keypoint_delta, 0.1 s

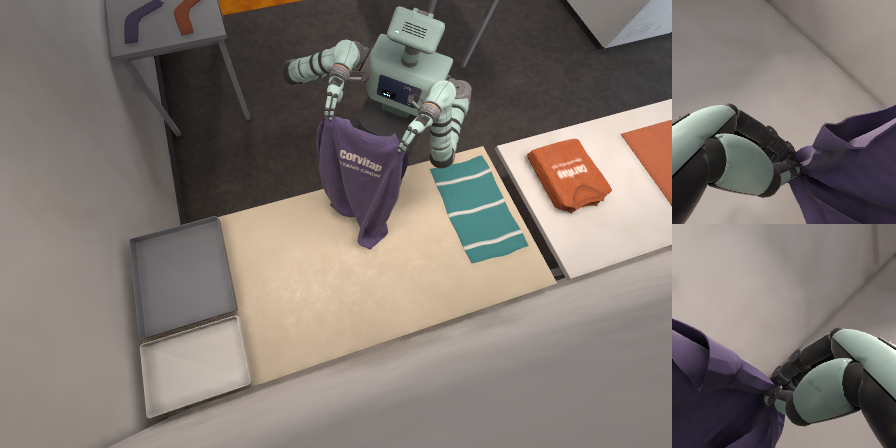R 3 832 665, -23 74 -63, -25 -67 -70, 0, tips 15 37 103, 19 48 106, 5 44 104. L 226 832 546, -36 74 -57, 39 68 63, 0, tips 15 -43 102, 19 -51 107, 6 -43 104. Base. Camera 1430, 2 94 34, 100 -3 0

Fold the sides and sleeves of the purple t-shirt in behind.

R496496506502501499502501499t503529482i497475487m499491495 L501495518504501499504501498t502476484i497528486m498509494 B500500500
